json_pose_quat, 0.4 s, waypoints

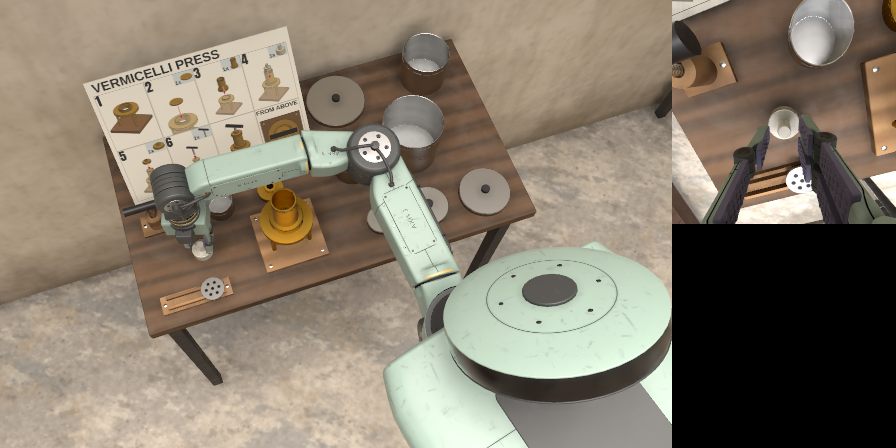R 698 295 64, 0 0 -100, -49 -87 0, 32. Base. Camera 83 326 1419, 34 -20 -92, -51 -86 0
{"arm": {"position": [0.698, 0.295, 0.064], "rotation": [0.002, 0.967, -0.256, -0.001], "gripper": 0.032}, "base": [0.000, 0.000, 0.000]}

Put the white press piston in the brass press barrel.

{"arm": {"position": [0.699, 0.294, 0.053], "rotation": [0.001, 0.968, -0.252, 0.000], "gripper": 0.009}}
